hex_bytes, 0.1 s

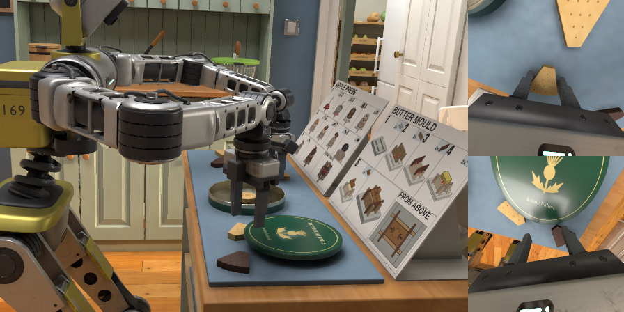R 45 380 964, 0 100 0, 62 0 -79, 60. L 140 440 1456, 0 100 0, -41 0 91, 49. Base. Camera 471, 1 26 96, 100 -5 0

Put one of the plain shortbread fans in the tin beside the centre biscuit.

8008008008008008007428187DF793800800848983800800800
